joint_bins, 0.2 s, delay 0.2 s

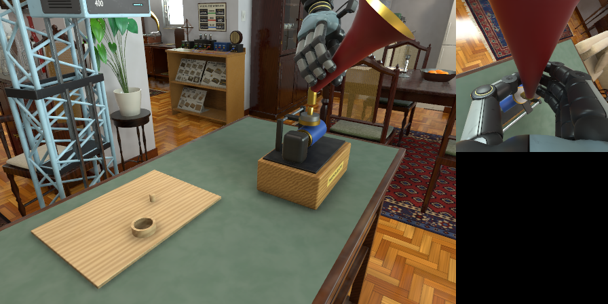R joints 17 63 36 90 -93 74 -162, 857 -105 311, 20 -71 -68, -72 -58 39, 25, tips 0 -29 175, 30 20 178, 0 20 178, -30 18 178. Torso joints 818. Base. Camera 863 -894 446, -28 87 -41, 95 31 -1

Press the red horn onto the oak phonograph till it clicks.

128 129 128 128 128 126 126 18 128 128 128 128 128 128 128 128 128 128 128 128 128 128 128 128
